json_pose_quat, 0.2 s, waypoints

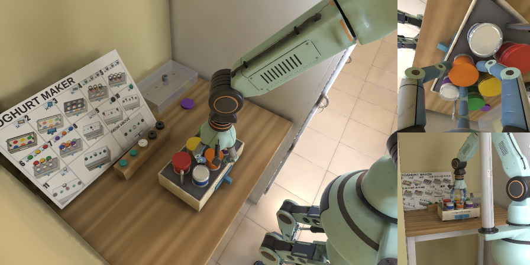R 396 187 938, 3 -2 -100, 100 0 3, 53, tips 0 -34 146, 29 17 146, -31 18 146. Base. Camera 221 545 1527, 34 -53 -78, -81 -59 4
{"arm": {"position": [0.396, 0.187, 0.938], "rotation": [0.016, 0.707, 0.707, 0.003], "gripper": 0.053, "thumb": [0.000, -0.034, 0.146], "index": [0.029, 0.017, 0.146], "middle": [-0.031, 0.018, 0.146]}, "base": [0.000, 0.000, 0.000]}

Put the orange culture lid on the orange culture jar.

{"arm": {"position": [0.397, 0.186, 0.952], "rotation": [0.017, 0.707, 0.707, 0.004], "gripper": 0.062, "thumb": [0.000, -0.039, 0.146], "index": [0.034, 0.020, 0.146], "middle": [-0.036, 0.020, 0.146]}}
